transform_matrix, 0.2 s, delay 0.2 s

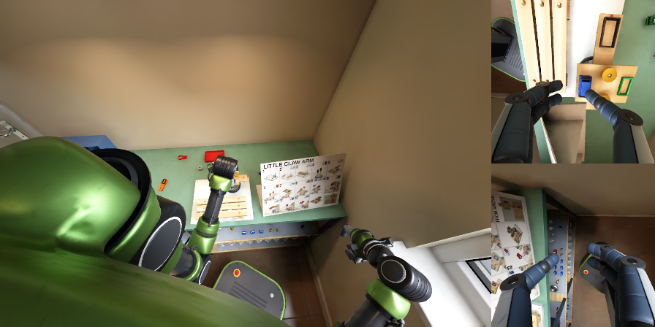R 400 -241 982, 26 -1 -97, -75 -63 -19, 41, tips 0 -30 145, 12 28 147, -12 29 147. L 434 294 969, 2 1 -100, 87 50 3, 33, tips 0 26 146, 12 -24 146, -12 -24 146. Base. Camera 98 35 1655, 54 28 -79, 46 -89 0
right matrix: 0.605 -0.753 0.258 0.400 -0.777 -0.629 -0.014 -0.241 0.173 -0.192 -0.966 0.982; gripper: 0.041; thumb: 0.000 -0.030 0.145; index: 0.012 0.028 0.147; middle: -0.012 0.029 0.147
left matrix: -0.497 0.867 0.024 0.434 0.868 0.497 0.008 0.294 -0.005 0.025 -1.000 0.969; gripper: 0.033; thumb: 0.000 0.026 0.146; index: 0.012 -0.024 0.146; middle: -0.012 -0.024 0.146
base: 0.000 0.000 0.000

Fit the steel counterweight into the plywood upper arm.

right matrix: 0.605 -0.753 0.258 0.400 -0.777 -0.629 -0.015 -0.241 0.174 -0.192 -0.966 0.982; gripper: 0.042; thumb: 0.000 -0.029 0.145; index: 0.012 0.029 0.147
left matrix: -0.528 0.849 0.023 0.441 0.849 0.528 0.009 0.319 -0.004 0.024 -1.000 0.978; gripper: 0.042; thumb: 0.000 0.030 0.145; index: 0.012 -0.029 0.146; middle: -0.012 -0.029 0.147
